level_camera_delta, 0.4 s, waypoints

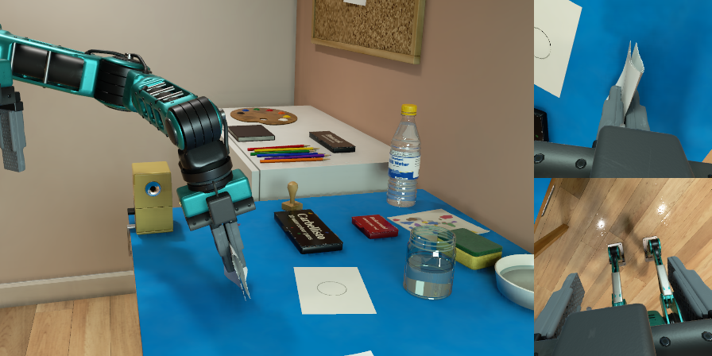R -332 188 626, 0 100 0, -50 0 -87, 94. L -44 356 757, 24 97 7, -93 25 -26, 6. Camera 415, 0 29 96, 100 -2 0

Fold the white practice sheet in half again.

R500500500 L509508502510500465499
